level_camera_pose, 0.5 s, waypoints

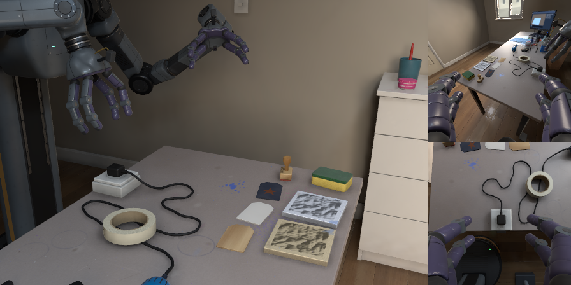R -270 323 1066, 32 94 -13, -39 0 -92, 109, tips 22 -64 176, 22 64 176, -22 64 176, -22 -64 176. L 14 223 1422, 10 39 -92, -99 8 -7, 151, tips 22 88 176, 22 -88 176, -22 -88 176, -22 88 176. Camera 1252, 0 34 94, 100 -1 0
R433581516532594487461500408109t500500500i500500500m500500500r500500500 L504556606510539408401508493151t500500500i500500500m500500500r500500500

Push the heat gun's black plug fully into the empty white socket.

done
